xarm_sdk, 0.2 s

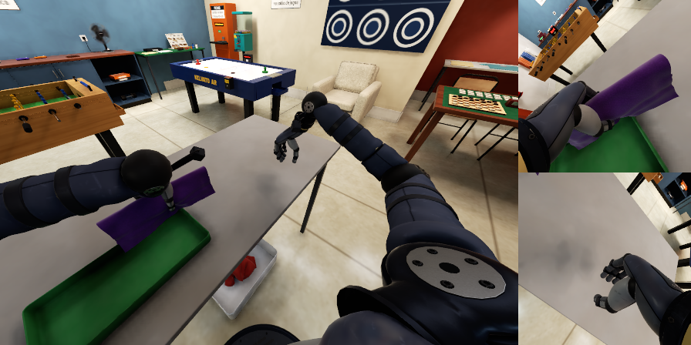R 549 -380 82, -21 -13 -97, 83 51 -24, 36, tips 15 21 124, 21 72 125, 4 72 125, -12 73 121, -28 75 109. L 514 50 102, 2 0 -100, -94 -34 -2, 14, tips 15 -27 125, 21 -56 125, 4 -56 126, -12 -67 122, -27 -67 109. Base. Camera 125 -39 487, 67 -34 -66, -46 -89 0
right.set_servo_cartesian([549.3, -379.7, 82.5, -166.0, 0.2, 121.4])
right.set_gripper_position(321)
right.move_thumb(15.2, 20.8, 124.0)
right.move_index(20.9, 72.1, 125.0)
right.move_middle(3.9, 72.0, 125.1)
right.move_ring(-12.3, 72.7, 121.4)
right.move_little(-27.6, 75.2, 109.2)
left.set_servo_cartesian([513.6, 49.9, 102.0, -178.8, -0.2, -70.2])
left.set_gripper_position(125)
left.move_thumb(14.7, -27.0, 124.8)
left.move_index(21.1, -56.4, 125.4)
left.move_middle(3.9, -55.9, 126.0)
left.move_ring(-12.2, -67.2, 121.5)
left.move_little(-27.2, -67.5, 108.9)
base.move(0.0, 0.0, 0.0)

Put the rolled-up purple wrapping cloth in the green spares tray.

right.set_servo_cartesian([549.3, -379.6, 82.9, -166.0, 0.3, 121.4])
right.set_gripper_position(322)
right.move_thumb(15.3, 20.9, 124.0)
right.move_little(-27.6, 75.3, 109.1)
left.set_servo_cartesian([490.8, 95.2, 102.9, -179.1, 0.1, -70.2])
left.set_gripper_position(0)
left.move_thumb(15.4, -29.9, 124.7)
left.move_index(20.9, -54.6, 124.8)
left.move_middle(3.9, -54.7, 125.6)
left.move_ring(-12.2, -67.1, 121.5)
left.move_little(-27.8, -66.7, 109.4)
base.move(0.2, 0.0, 0.0)
